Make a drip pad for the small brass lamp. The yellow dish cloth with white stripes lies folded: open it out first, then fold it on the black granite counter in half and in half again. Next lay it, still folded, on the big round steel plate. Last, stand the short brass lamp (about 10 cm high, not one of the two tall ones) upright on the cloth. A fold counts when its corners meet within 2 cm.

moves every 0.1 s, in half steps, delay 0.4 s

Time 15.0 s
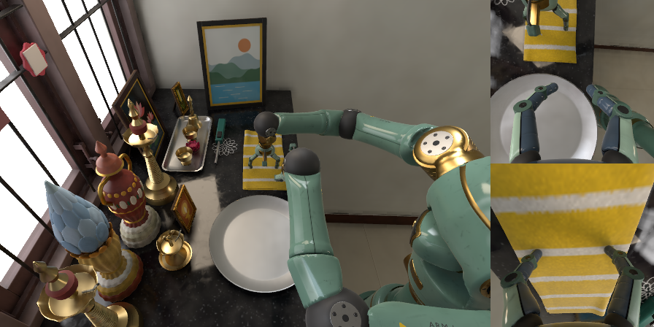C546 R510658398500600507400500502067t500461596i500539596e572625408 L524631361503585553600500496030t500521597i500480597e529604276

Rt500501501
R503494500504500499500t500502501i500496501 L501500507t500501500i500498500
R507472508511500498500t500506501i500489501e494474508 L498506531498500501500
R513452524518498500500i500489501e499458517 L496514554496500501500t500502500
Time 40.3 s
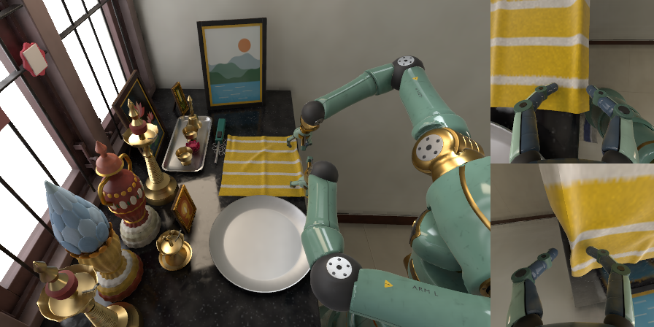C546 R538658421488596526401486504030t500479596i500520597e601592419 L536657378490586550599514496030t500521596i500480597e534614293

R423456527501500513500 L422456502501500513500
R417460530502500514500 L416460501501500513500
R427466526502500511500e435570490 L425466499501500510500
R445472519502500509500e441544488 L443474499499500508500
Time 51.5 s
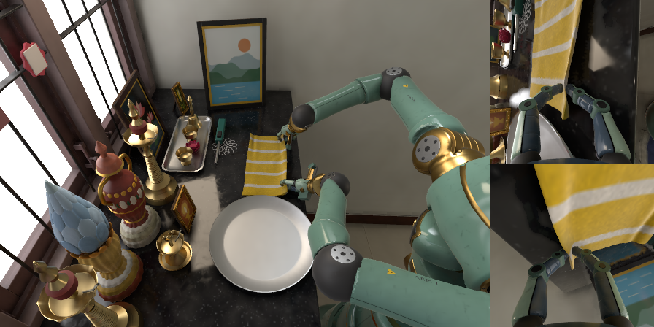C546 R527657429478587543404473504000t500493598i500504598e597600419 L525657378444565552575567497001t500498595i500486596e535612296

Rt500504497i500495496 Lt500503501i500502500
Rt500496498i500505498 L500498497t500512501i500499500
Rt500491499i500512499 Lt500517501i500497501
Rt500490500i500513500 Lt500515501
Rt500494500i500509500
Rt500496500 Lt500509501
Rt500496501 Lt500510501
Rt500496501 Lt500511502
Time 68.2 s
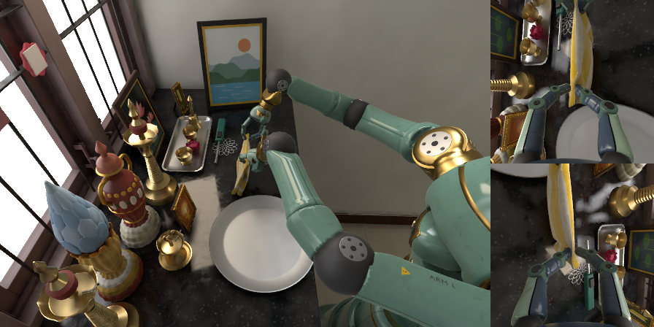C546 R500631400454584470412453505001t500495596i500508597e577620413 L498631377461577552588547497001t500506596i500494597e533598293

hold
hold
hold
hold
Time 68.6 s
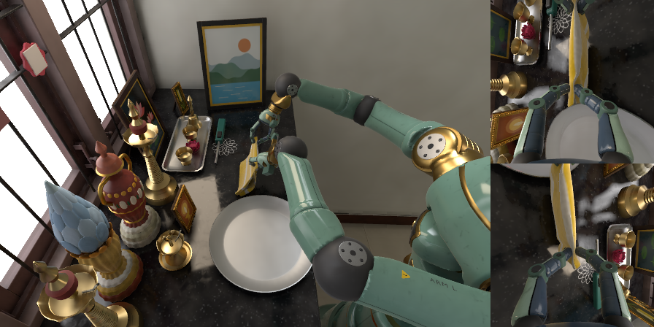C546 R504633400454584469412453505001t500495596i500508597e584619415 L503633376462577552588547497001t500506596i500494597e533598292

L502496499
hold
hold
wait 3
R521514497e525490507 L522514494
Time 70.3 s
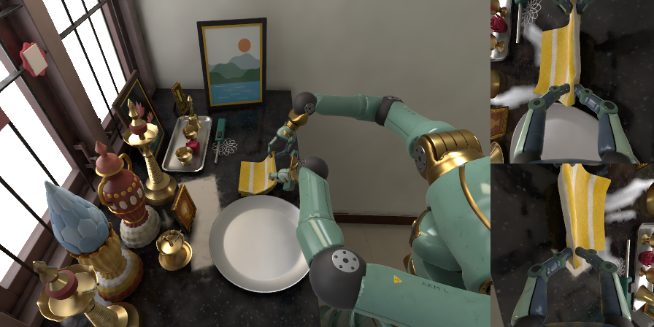C546 R519648399454583469412453504001t500495596i500508597e600621417 L518649376462577552589546497001t500506596i500494597e532604291

hold
L503498497500500500500
hold
L502498496
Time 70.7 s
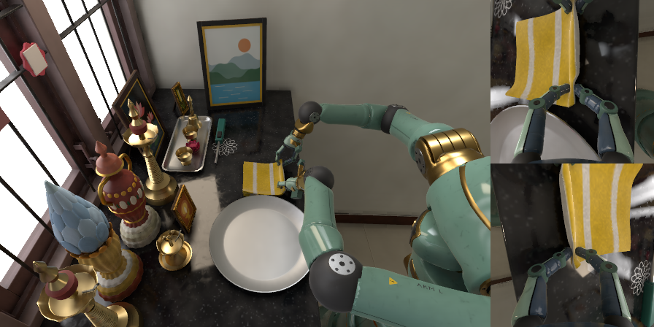C546 R524656399459586469409458504001t500495596i500508597e605626414 L524656376466579552591542496001t500506596i500494597e533609291

Rt500506497i500489495 Lt500493497i500510495
Rt500499499i500497498 Lt500500499i500501498
Rt500492500i500505499 Lt500507500i500494500
Rt500490501i500507500 Lt500509500i500492500
Rt500492501 Li500492501
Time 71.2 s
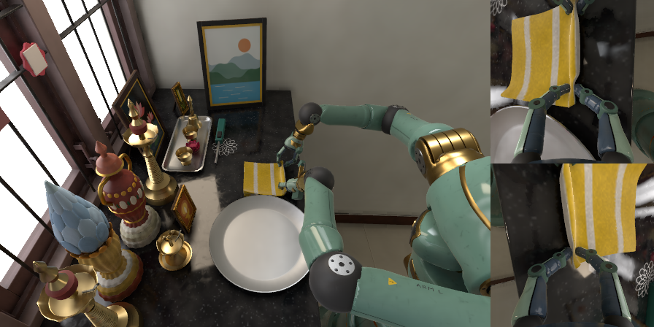C546 R525657399460586469409459504001t500495596i500508597e605627414 L524657375467579551591541496001t500506596i500494597e533609291

Li500496500
Rt500499500 Lt500501500
hold
hold
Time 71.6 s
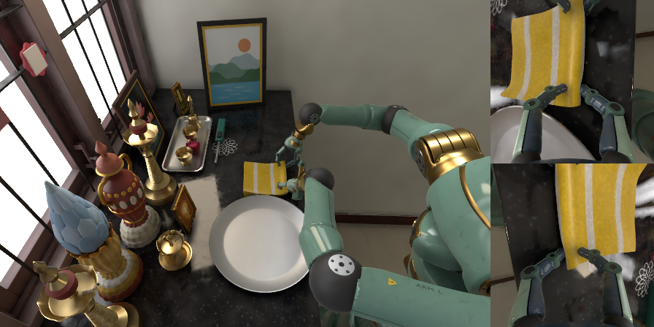C546 R525657399460586469409459504014t500487597i500512596e605627414 L524657375467579551591541496014t500513596i500488596e533609291

E504501
E523505
E555511
E588517
E612521
E620523
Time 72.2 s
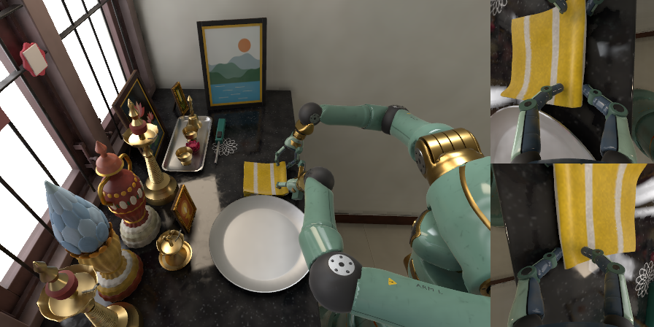C546 R525656399460586469409459504018t500485597i500514597e605627414 L524657375467579551591541496018t500515596i500486596e533609291

E609521
E580516
hold
hold
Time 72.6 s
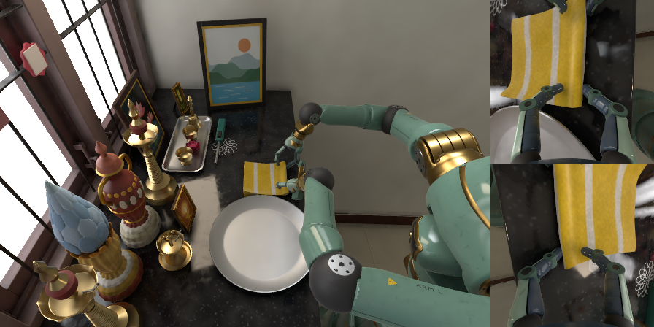C546 R525657399460586469409459504018t500485597i500514597e605627414 L524657375467579551591541496018t500515596i500486596e533609291

hold
hold
hold
hold
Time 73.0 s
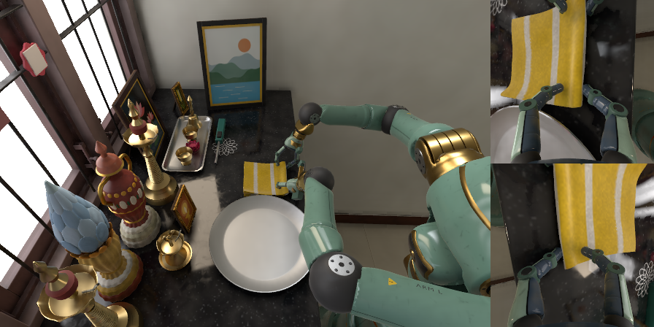C546 R525656399460586469409459504018t500485597i500514597e605627414 L524657375467579551591541496018t500515596i500486596e533609291

hold
R502500498 L502502498
R502504498 L502504498
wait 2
Lt500501501
hold
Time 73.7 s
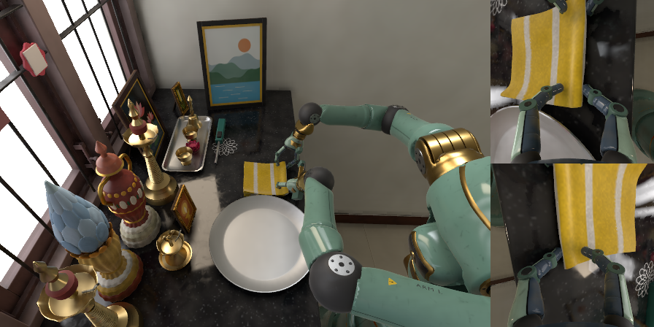C546 R525657399460586469409459504018t500485597i500514597e605627414 L524657375467579551591541496018t500515596i500486596e533610292

R502500498t500504500i500495500 Lt500497501i500504501
Lt500496500
Rt500505500i500495500 Lt500495500i500505500
Rt500504500i500495500 Lt500495500i500506499
Rt500504500i500495500 Lt500496500i500506499
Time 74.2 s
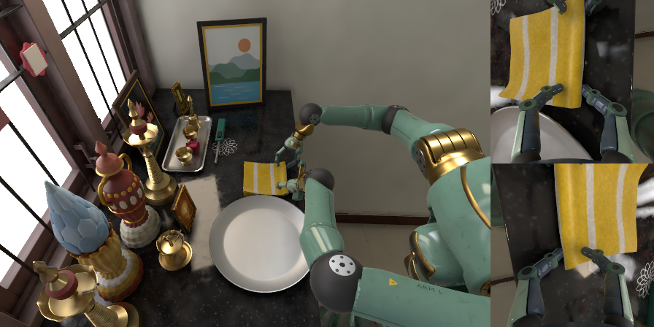C546 R525657399460586469409459504017t500486596i500514597e605627414 L524657375467579552591541496016t500513596i500486596e533610292

Rt500505500i500494500 Lt500495500i500505500
Rt500505500i500494499 Lt500495500i500505500
Rt500505500i500493499 Lt500495500i500506500
Rt500506500i500492499 Lt500494499i500507499
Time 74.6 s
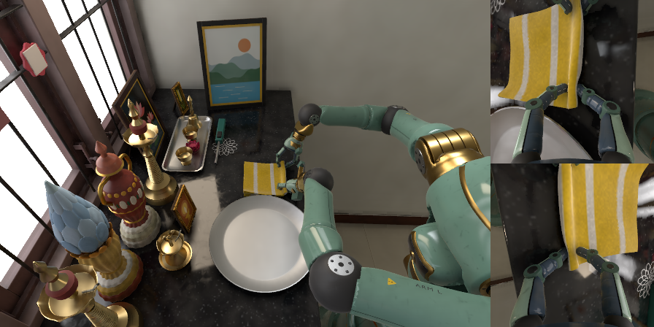C546 R525657399460586469409459504005t500492596i500508597e605627414 L524657376467579551591541496004t500507596i500492597e533610292

Rt500507499i500491498 Lt500492499i500509499
Rt500505498i500492497 Lt500495498i500508497
Rt500511494i500483492 Lt500489495i500516493
Rt500515492i500477488 Lt500484492i500523488
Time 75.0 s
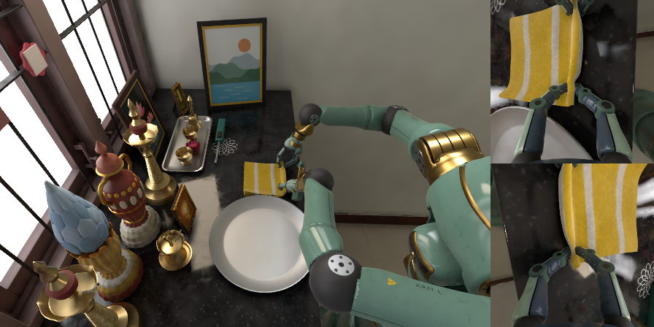C546 R525657399460586469409459504002t500495598i500507599e605627414 L524657375467579551591541496002t500505598i500493599e533610292

Lt500484492i500522488
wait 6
R502490498e496492500 L502492498e502496502
R502478498e496484498 L502480498e502484502
R504466498i500478488e496476496 L502466498e504468502
R504456498e496468496 L504454496e504456502
R504446498e494460498 L504446496e504448502
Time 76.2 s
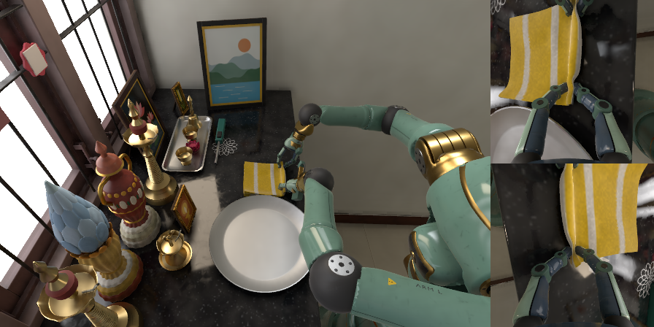C546 R525657399460586469409459504001t500495598i500507599e605627414 L524657375467579551591541496000t500504599i500493599e533610292

R502444498e494456500 L502444498e502448502
R502450498e496458500 L502450498e504454504
R502454498e496460500 L502452498e504456502
R504458496e496462500 L502458498e504458502
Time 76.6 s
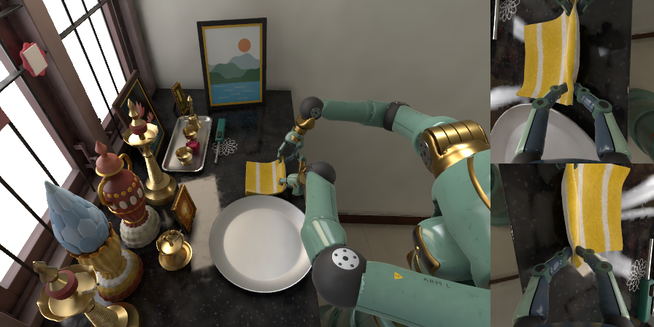C546 R525650399460586469409459504001t500496598i500507599e605622414 L524651376467579551591541496000t500504598i500493599e533603291

R504462496e498464500 L502462496e504462502
R502460498e496464498 L504462496e504462502
R502456498e496460498 L504456498e504458502
R504454498e496458500 L502456498e504456504
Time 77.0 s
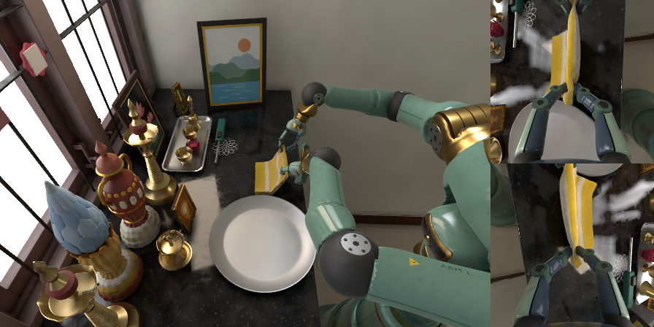C546 R525640399460586469409459504001t500496598i500507599e605613413 L524640376467579551591541496000t500504598i500493599e534593291

R504458498e496460500 L502458498e502458504
R502460498e496462500 L502458496e502460502
R502460496e496464498 L502460496e502462502
R504464496e496466498 L502466498e504464504
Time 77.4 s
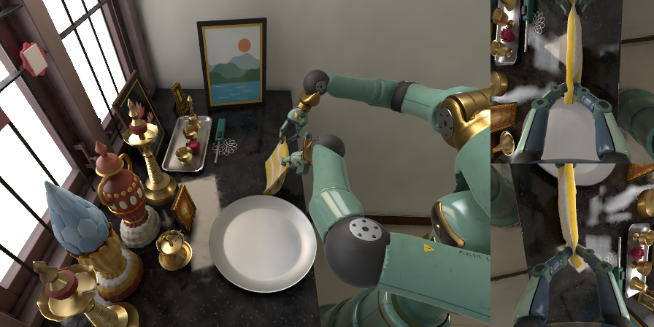C546 R525631399460586469409459504001t500496598i500507599e604605413 L524631376467579551591541496000t500504598i500493599e534584291

R504476498e498472496 L502476498e504474504
R502490498e496486498 Le504488504
Re496496500
hold
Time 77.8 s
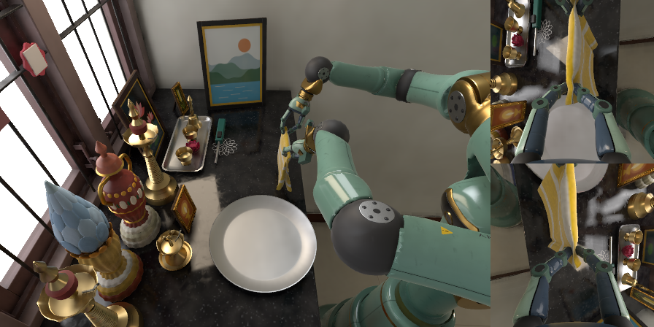C546 R525623399460586469409459504001t500496598i500507599e604597413 L524623375467579551591541496000t500504598i500493599e535575291

hold
hold
hold
hold
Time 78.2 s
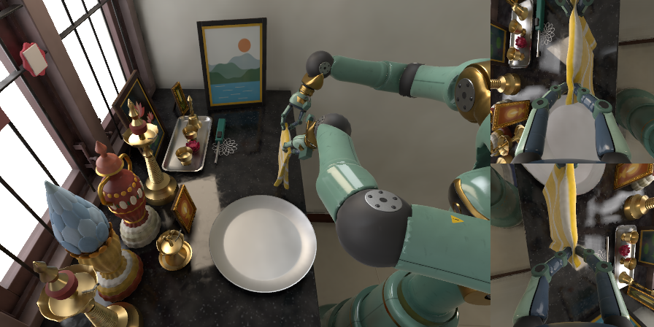C546 R525620399460586469409459504001t500496598i500507599e604594412 L524620376467579551591541496000t500504598i500493599e535571292

hold
hold
hold
hold
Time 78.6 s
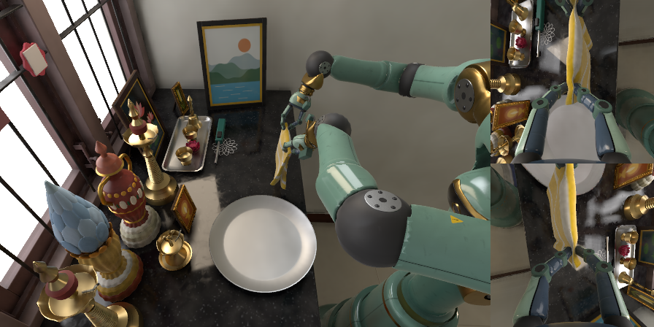C546 R525620399460586469409459504001t500496598i500507599e605594412 L524620376467579551591541496000t500504598i500493599e535571292

hold
hold
hold
hold
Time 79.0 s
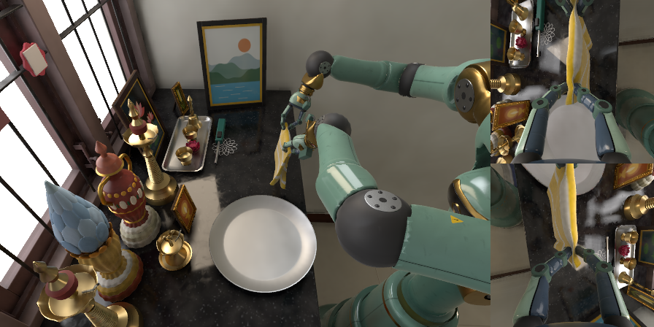C546 R525620399460586469409459504001t500496598i500507599e605594412 L524620376467579551591541496000t500504598i500493599e535571292

hold
hold
R482496474498498500500 L480498472498498500500
R456496448496496500500 L456496446494498502500
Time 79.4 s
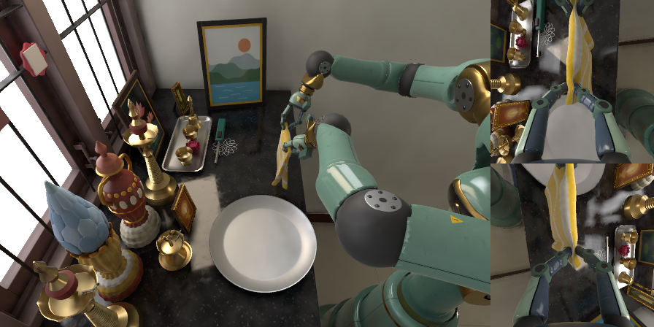C546 R525620399460586469409459504001t500496598i500507599e604594412 L524620376467579551591541496000t500504598i500493599e535571292

R438496430494496500500e428516488 L438496428492498502500
R430496422490496502500 L430496422492496500500
R428496416490496502500 L428496418490494500500
R430498416492496502500 L432498416490496502500
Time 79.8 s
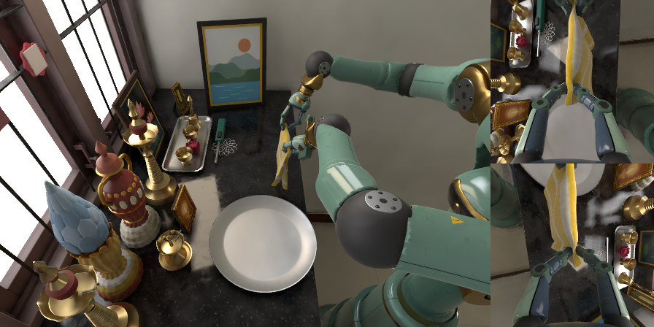C546 R523620397460586468409459504001t500496598i500507599e603593412 L522620374467579551591541496000t500504598i500493599e534571290

R436498418492496502500 L438500418490496502500
R444502420490496502500 L444502420492496502500
R452506420490496502500 L450504422492496502500
R456508422492496502500 L456508422492496502500
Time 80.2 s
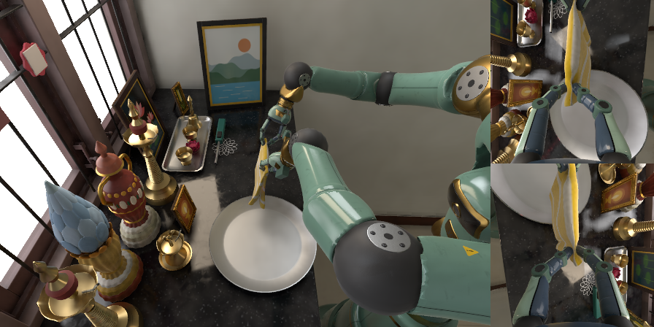C546 R508620381461584462409459504001t500496598i500507599e586599408 L507619358465582544591541496000t500504598i500493599e531568278

R464514428492496502500 L464514428492496502500
R474520438494496502500 L474520438492496500500
R490528460496498500500 L490530460
R506534482 L506536480
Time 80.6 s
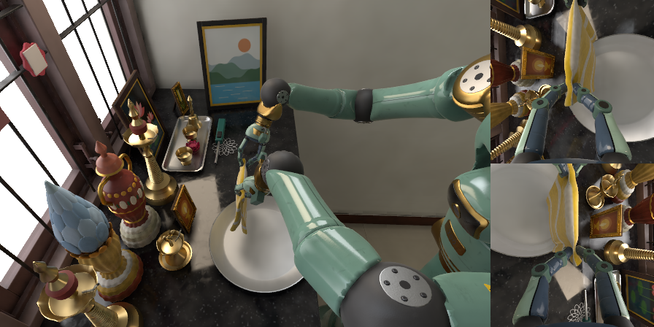C546 R495621364461580455409458504001t500496598i500507599e571604397 L494620340463585538591542496000t500504598i500493599e530566266

R528530494 L528530492
R546524496 L546522496
R556520496 L556520496
R560524496 L560526496
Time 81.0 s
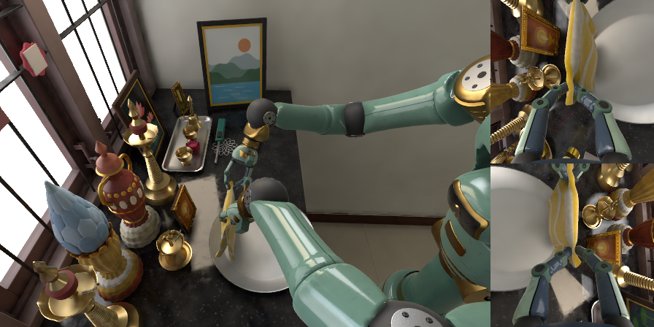C546 R489625351462578450409458503001t500496598i500507599e565607389 L488625328462586533591542496000t500504598i500493599e531568259

R560534496 L560536496
R560544494 L560544494
R560552494 L560552494
R558558496 L560558496
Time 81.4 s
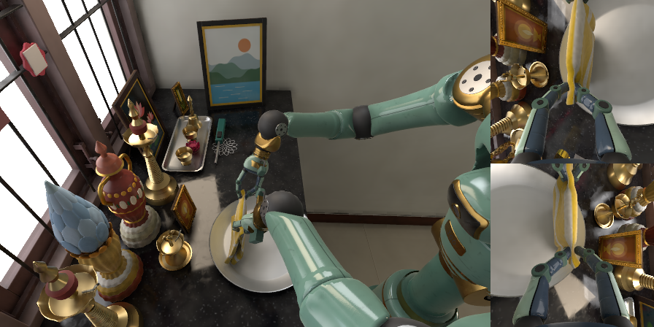C546 R497631350462578450409458503001t500496598i500507599e573611391 L496631327461586533591542496000t500504598i500493599e531571257

R554558496 L554558496
R548554496 L548556496
R538548496500500498500 L538548496
R528540498 L530538496500500498500
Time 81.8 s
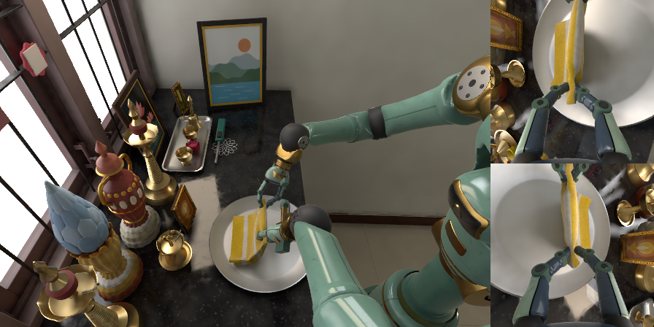C546 R510641349462578450409458503001t500496598i500507599e585614394 L509641326461586533591542496000t500504598i500493599e533578255

R516522498500500498500 L516522496
hold
L502500498
hold
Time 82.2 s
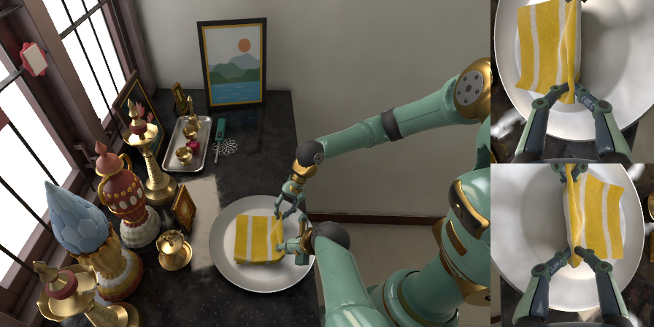C546 R520653349463578450409459503001t500496598i500507599e594615395 L518653326461586533591542496000t500504598i500493599e536587255

hold
hold
hold
L500500498
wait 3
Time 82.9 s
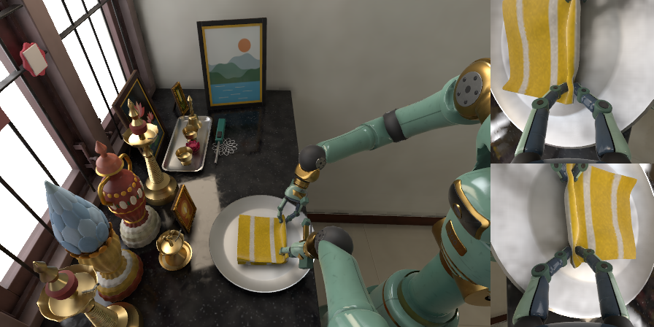C546 R521655349463579450409460503001t500496598i500507599e596616394 L520656326462587533591541496000t500504598i500493599e536589256

Rt500512494i500481490 Lt500487493i500519490
Rt500500497i500494495 Lt500499497i500506495
Rt500488499i500509498 Lt500512498i500491498
Rt500484499i500514498 Lt500517498i500486498
Rt500484499i500516499 Lt500516499i500484499
Rt500492499i500509499 Lt500509500i500491500
Ri500504500 Lt500506501
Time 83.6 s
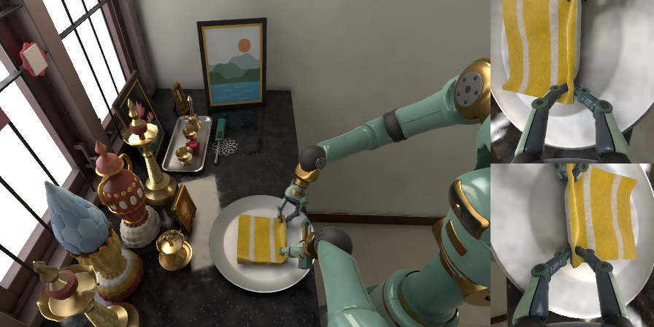C546 R521655349463579450409460503001t500495598i500507599e596616394 L520656326462587533591541496001t500505598i500493599e536589256

Lt500506501
hold
Rt500498501 Lt500507501
Lt500507501
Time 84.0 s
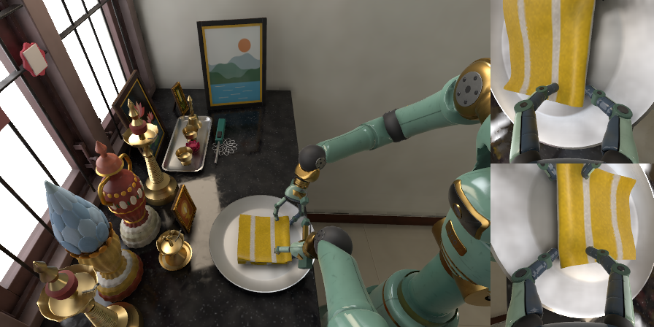C546 R521655349463579450409460503030t500479596i500520597e596616394 L520656326462587533591541496028t500519595i500480597e536589256

Lt500507501
Lt500507501
R504486498 L504486498t500507501
R508460496 L508462498t500507502
R504444496498502500500 L510446494500500500500t500501501
R494448498496508500500 L508446488500500498500t500496500
R484458498492518502500t500498500i500503500 L504456484502500496500e492462482
R478464496488528502500 L502466482502502494500t500497499e494464480
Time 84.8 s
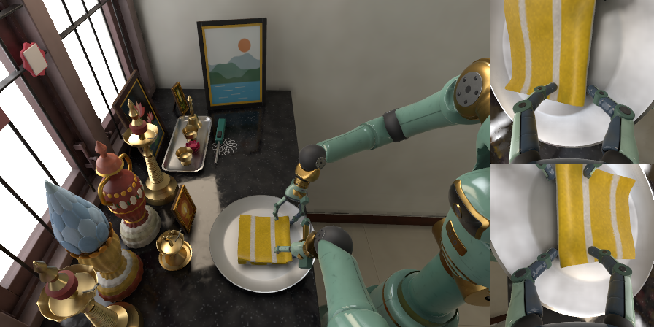C546 R522654349463579450409460504033t500478597i500522597e596615395 L520654326462587533591541496034t500524596i500479597e536589255

R474470494486532500500t500496500i500504500 L502470480502502492500e500476476
R470472496486534500500i500503500 L502472480504502492500e502478474
R466474496486534500500t500496500i500504500 L500474478504500492500
R466474494486534502500 L500474476502500492500
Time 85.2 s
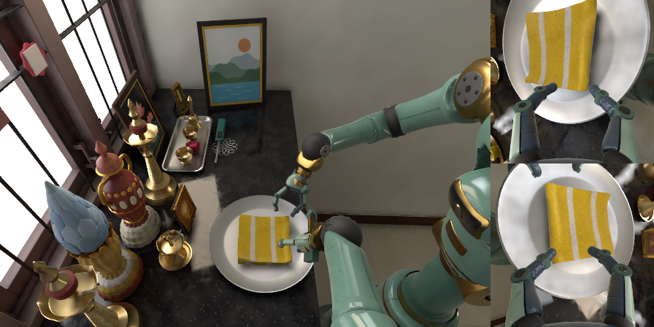C546 R520644349460577450409460511034t500477597i500522597e595614396 L521644324464587533592540496034t500523597i500479597e534582252

R466476492484534502500t500496500i500505500 L498474476502502492500
R466476492484534500500 L498474476502502492500
R466480490486534500500t500496500i500505500 L500474478502502492500
R466482486486534500500 L500476478504502492500
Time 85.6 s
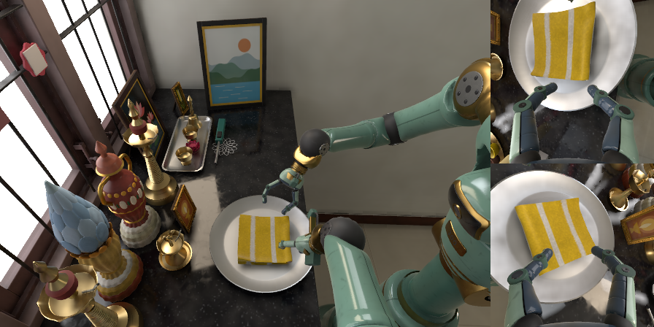C546 R513638348448572454415463537043t500473597i500526597e593618392 L521638320469588535594534496032t500522596i500479597e535576247

R464484484484534502500t500496500i500504500 L498476478504500492500i500499500
R464486480484536502500 L498478478502500494500
R464490478486536500500t500496500i500504500 L498478480502500494500t500501500
R462492474486534500500 L498480480504502494500i500499500
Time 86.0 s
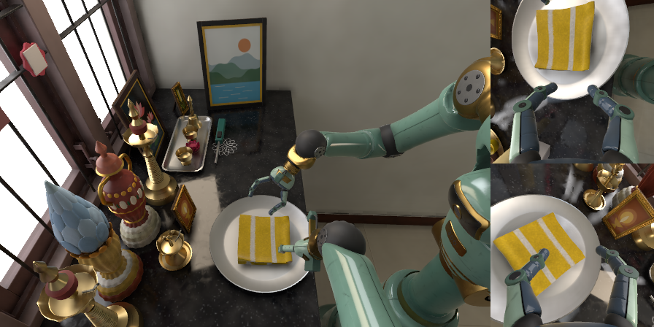C546 R505634347437567461428468561052t500469597i500531597e589622384 L521633315475590537596528496032t500522596i500479597e536571241

R462494470486534500500t500496500i500505500 L498480480504502494500t500502500i500498500
R462496468486534502500 L498482480502500494500t500501500
R462498468484534502500t500496500i500504500 L498480480502500494500t500501500
R462500466484534500500 L498480482502500494500t500501500
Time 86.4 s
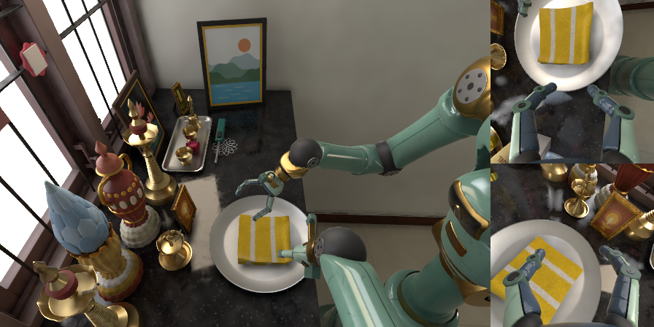C546 R497631343428563471446476581060t500464597i500535597e585626373 L520628311480590539597523496033t500522596i500478597e538567236

R462500466486534500500t500496500i500504500 L498482482504502494500t500502500i500499500
R462500468486534500500 L496482482504502494500
R466500470486532502500t500497500i500504500 L498484484502500494500i500498500
R472500476488526502500 L498486488502500496500
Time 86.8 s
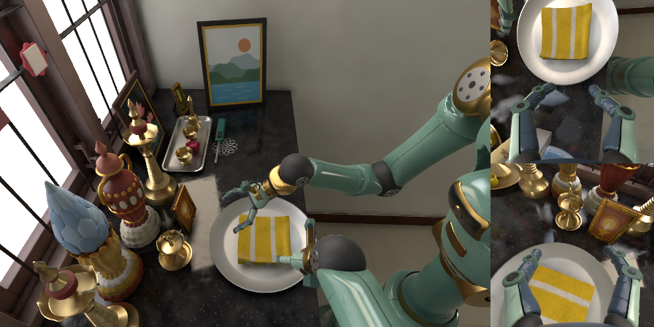C546 R488630336422560483469486594069t500460597i500540597e579627358 L519624306484590541598519496036t500524596i500477597e541564231

R482498484492516500500 L500490494502500498500i500499500
R494498494496508500500
R500498502
hold
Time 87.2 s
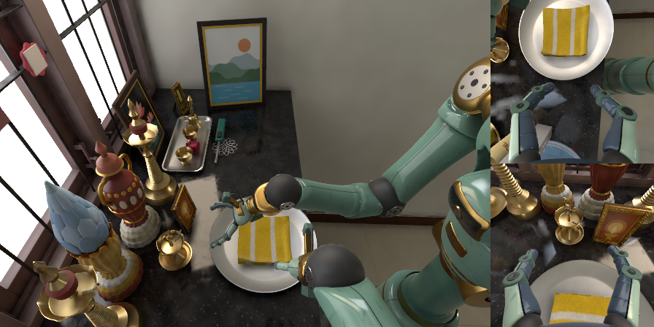C546 R479631329419559497493496600078t500456597i500544597e573625343 L518621302489589544599515496039t500525596i500476597e543562227

hold
hold
hold
R504498506 L504500504
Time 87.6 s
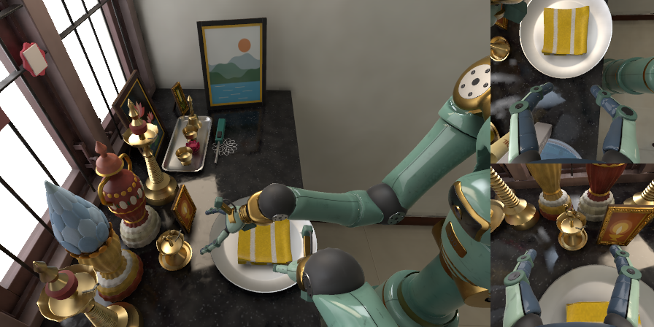C546 R476631327419559501501500600080t500455597i500546597e571623338 L518620301490589545599514496040t500525596i500475597e544562226

hold
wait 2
R480514500i500499500 L502498502
R458528500t500506501i500492502
R446534500t500502500i500498500
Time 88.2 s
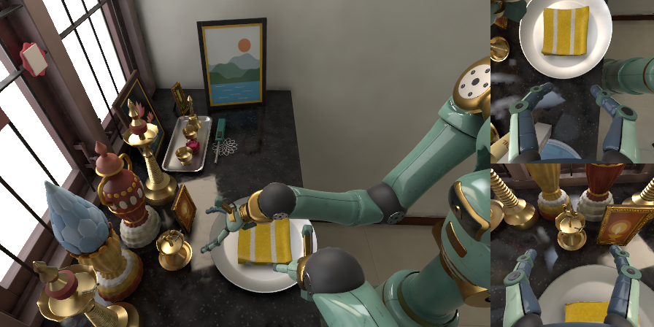C546 R476631328419559501501500600080t500455597i500546597e571623339 L518620302490589545599514496040t500525596i500475597e544562227

R446534500t500506501i500491502
R452530500t500498499i500502499
R460526500t500505501i500491501
R468524502t500497499i500504498
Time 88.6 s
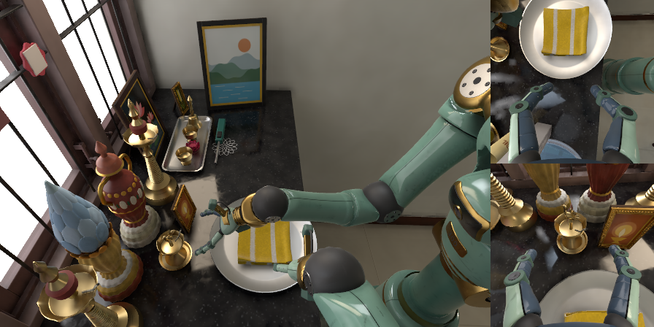C546 R472634327419559501501500600077t500456597i500544598e568621339 L518620302490589544599514496040t500525596i500475597e544562227

R472522504
R478516504
R488510504
R496502504
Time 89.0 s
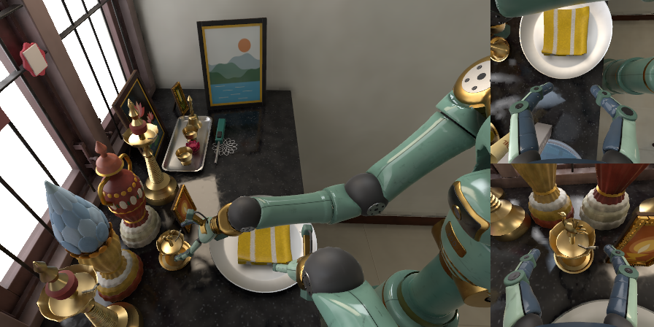C546 R461641327419559501501500600069t500459597i500539598e558614339 L518620302490589545599514496040t500525596i500475597e544562227

hold
hold
R506498502
Rt500505500i500493500
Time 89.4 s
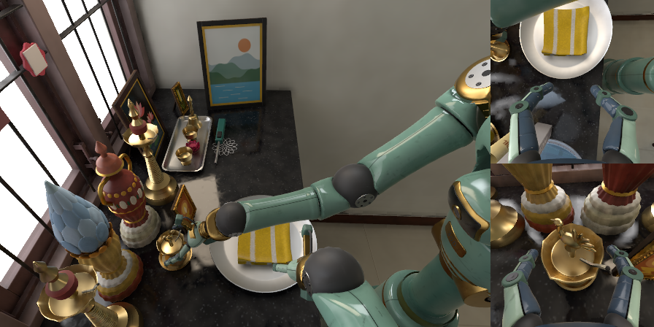C546 R455645327419559501501500600075t500457597i500543597e552608339 L518620302490589545599514496040t500525596i500475597e544562227

Rt500513500i500487500
Ri500488500
Rt500508500i500488500
Rt500504500i500488500
Rt500503500i500488500
